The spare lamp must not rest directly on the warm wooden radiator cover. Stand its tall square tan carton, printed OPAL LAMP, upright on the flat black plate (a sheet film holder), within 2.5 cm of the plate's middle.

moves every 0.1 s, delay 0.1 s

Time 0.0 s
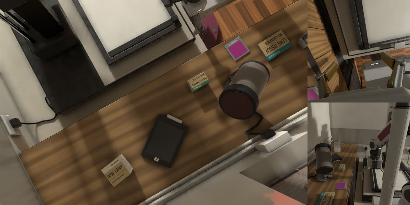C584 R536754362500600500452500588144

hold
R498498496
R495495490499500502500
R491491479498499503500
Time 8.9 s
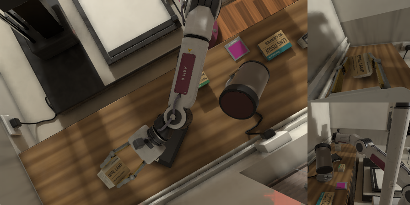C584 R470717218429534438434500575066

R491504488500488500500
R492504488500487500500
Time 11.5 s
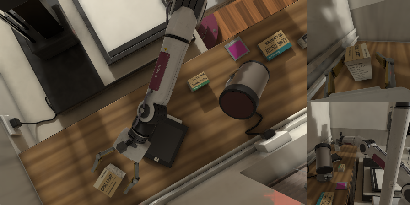C584 R466730211449537423417500555115

hold
R500501501
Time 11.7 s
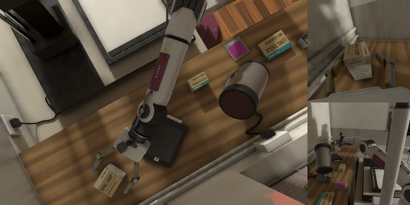C584 R466731212449538423417500555115

R500500501500500500460
R500500500500500500460
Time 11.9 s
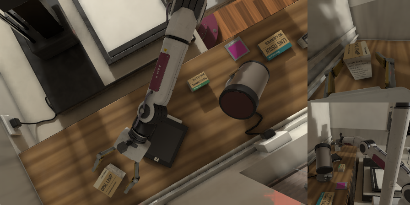C584 R466731212449538423417500555115

R500500500500500500460
hold
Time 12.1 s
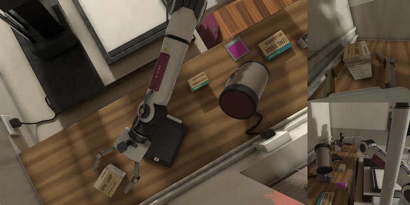C584 R466731212449538423417500555115

R500500500500500500464
hold
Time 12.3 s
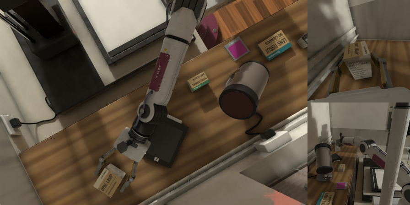C584 R466731212449538423417500555075

hold
hold
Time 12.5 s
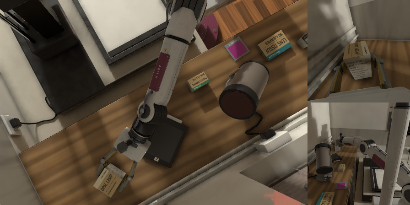C584 R466731212449538423417500555075

hold
hold
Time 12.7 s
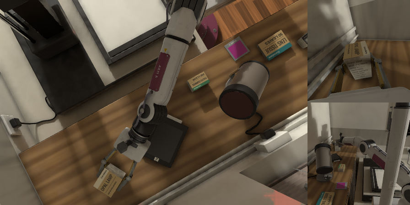C584 R466731212449538423417500555067

hold
hold
R500491500
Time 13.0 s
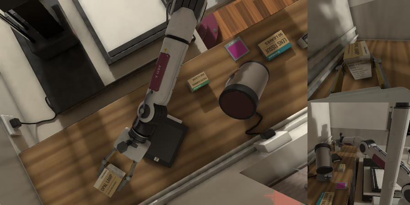C584 R466731212449538423417500555066

R500482500
R500472501
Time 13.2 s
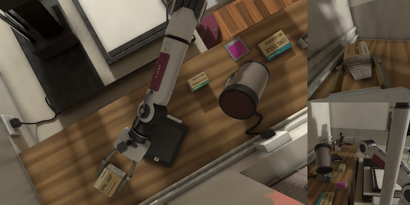C584 R466731212449538423417500555066

R501468501
R500473501
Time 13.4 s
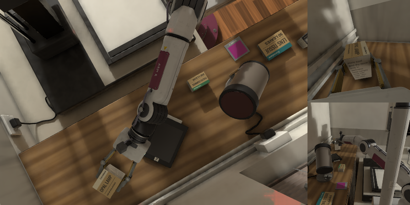C584 R466726212449538423417500555066

R500480500
hold
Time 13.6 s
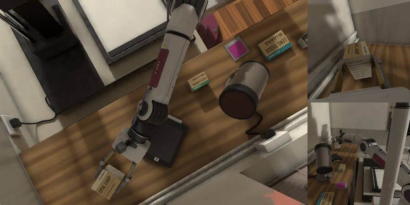C584 R466722212449538423417500555066

R500495500
hold
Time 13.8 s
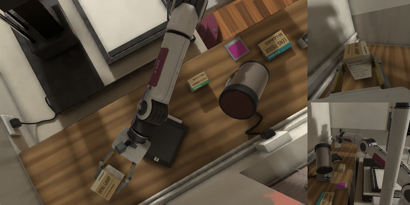C584 R466720212449538423417500555066

hold
hold
hold
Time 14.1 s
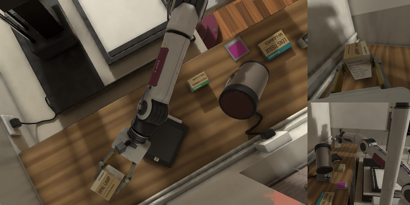C584 R466720212449538423417500555066

R503499500500498500500
R507498501500497500500
R513497504500494500500
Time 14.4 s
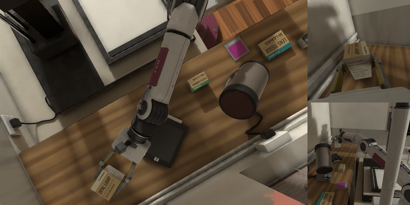C584 R466720212450538423416500555066

R519497507500492500500
R528496513500489500500
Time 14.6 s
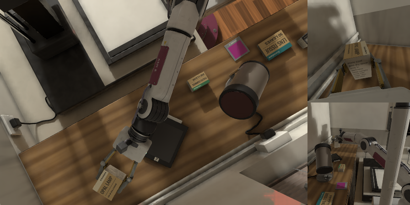C584 R468720212452538421415500552066

R535496518500486500500
R542497525501485500500
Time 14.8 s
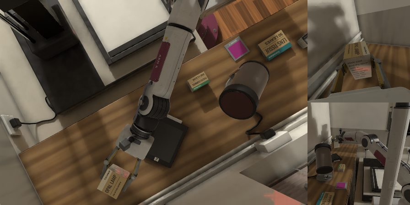C584 R472719214456538419412500548066

R547499530501484499500
R550501535501484499500
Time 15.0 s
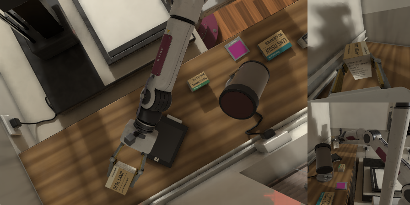C584 R478718217462538415409500540066

R552503539500484499500
R554504543500485500500
